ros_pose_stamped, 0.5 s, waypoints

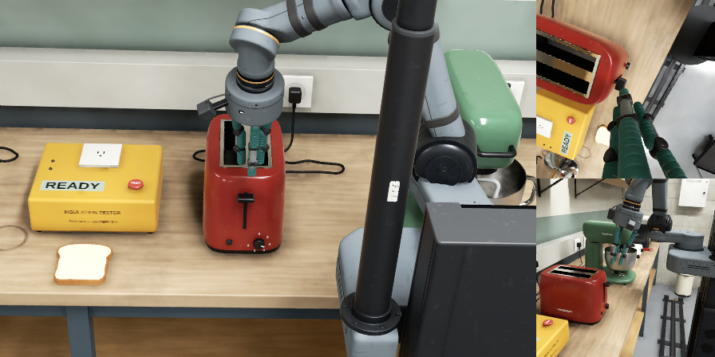R 349 337 1121, 23 -1 -97, -43 -90 -10, 24. Camera -1022 392 2031, 82 -5 -57, -3 -100 5
pose: {position: {x: 0.3486, y: 0.3368, z: 1.1214}, orientation: {x: -0.967, y: 0.227, z: -0.113, w: 0.024}}
gripper: {position: 0.0237}

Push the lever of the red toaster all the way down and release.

pose: {position: {x: 0.3538, y: 0.3376, z: 1.0919}, orientation: {x: -0.957, y: 0.260, z: -0.128, w: 0.033}}
gripper: {position: 0.0000}
